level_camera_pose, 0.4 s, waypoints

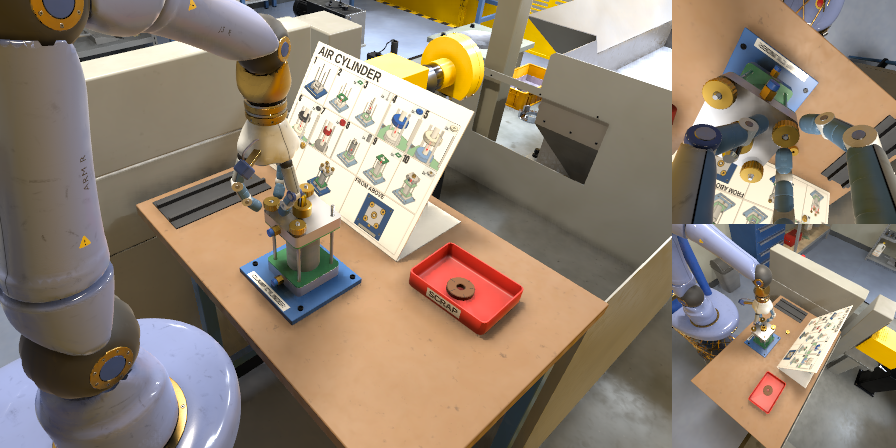R -89 481 641, 0 100 0, -71 0 71, 35, tips 0 -26 147, 22 13 147, -22 12 146. Base. Camera 646, 2 64 77, 100 -3 0
R478620410500600500429500571035t500500500i500500500m500500500 B500500500

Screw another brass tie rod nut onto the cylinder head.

R478620410500600500418500557035m501500500
